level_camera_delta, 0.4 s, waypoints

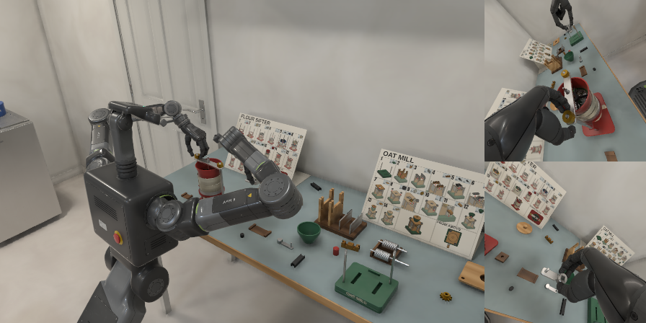R 6 709 1234, 0 100 0, 73 0 69, 15, tips 16 32 124, 24 63 125, 7 62 125, -10 43 56, -22 42 51. L -242 748 1548, 1 100 -2, -90 1 44, 33, tips 15 -22 124, 24 -71 125, 7 -71 125, -10 -39 64, -22 -39 58. Base. Camera 991, -3 46 89, 100 6 0

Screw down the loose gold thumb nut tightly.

R500500499500501500485t501512497i499494498m499494498r500500500l500500500 L500499499500420499500t500501500i500500500m500500500r500499501l500500500 B500500500
